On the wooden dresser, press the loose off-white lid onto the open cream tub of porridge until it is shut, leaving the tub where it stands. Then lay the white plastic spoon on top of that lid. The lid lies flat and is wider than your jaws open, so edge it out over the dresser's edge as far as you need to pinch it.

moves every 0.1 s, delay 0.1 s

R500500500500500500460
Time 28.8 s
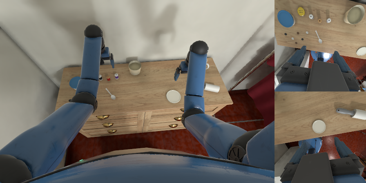C561 R570677374500600500600500510094e559644298 L451667386500600500600500510094e448628308

R500499500500501501460 L496498501501499500500
R500498500501503502460 L491496502502498500500
R499497500502507504460 L482493504503497500500
R498497500503511506460 L473490506504495500500
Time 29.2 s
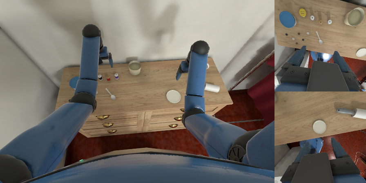C561 R569677374497600501600503506066e560644298 L448666386500600502599500512094e447628308

R498496501504513508460 L466487507506493500500
R498495501504514509460 L462485506507492500500
R498494502504515509470 L461485505506493501500
R498495502504515509500 L461485504506493501500
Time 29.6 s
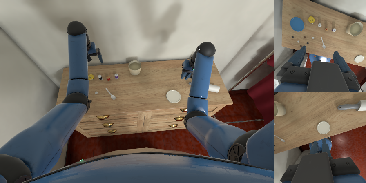C561 R569675374486599508598515486009e562645296 L432660389499599511597498523094e441629308

R499495501504515509500 L462485503507493501500
R498495501504515509500 L465486501506493501500
R498495502504514509500 L472489500505494501500
R498495501504514509500 L480492500503496501500
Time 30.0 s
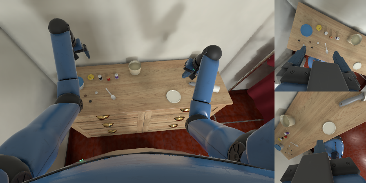C561 R568673375476595519589530465000e563646293 L416653390496598520595497533094e434628307

R499495501504515509500 L489496500
R499496502504515509500
R498496502504515509500
R498495501504515509500 L501500500501500500500
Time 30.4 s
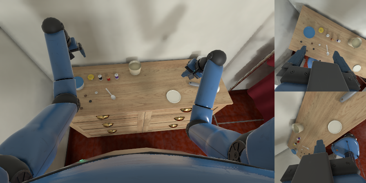C561 R567671376468590531574544448000e564648288 L412652390495598521594497535094e431628307

R498495501504514508500
R498495501504513508500
R499496501503511506500
R500497501502507504500
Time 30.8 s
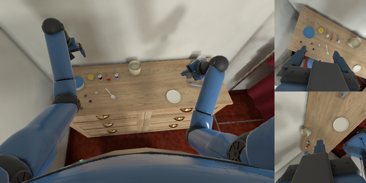C561 R566669377465584542555555437000e563650283 L412652390495597522594497535094e431628307

R500499500501504503500
hold
hold
hold
R499501500 L500500499
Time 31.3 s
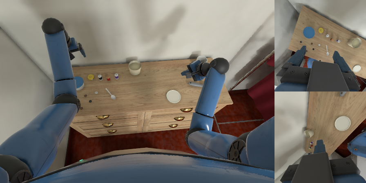C561 R566668377465582545550557435000e562651280 L412652390495597522594497535094e431628306

R499504500e500505500 L500504499e500504501
R500509499e500511500 L500510500e500510501
R500514500e500515500 L500514500e500515501
R500518500e500518500 L500517500e500518501
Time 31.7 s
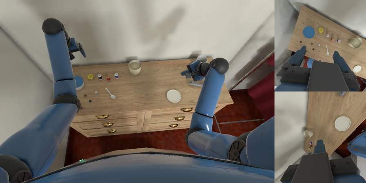C561 R566668377465582545550557435000e562651281 L412652390495597522594497535094e431629307

R500522500e500520499 L500522500e500520500
R500526500e499521498 L500526500e501521499
R500523500e500520499 L500523500e500521499
R500519499e500520500 L500519499e500520500
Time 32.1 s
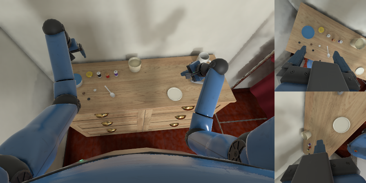C561 R566670377465582545550557435000e562651280 L412654390495597522594497535094e432629306

R500518499e500520500 L500518499e500519501
R500520500e500520500 L500519500e500519501
R500520500e500520500 L500520500e500520500
R500519500e500520500 L500519500e500520500
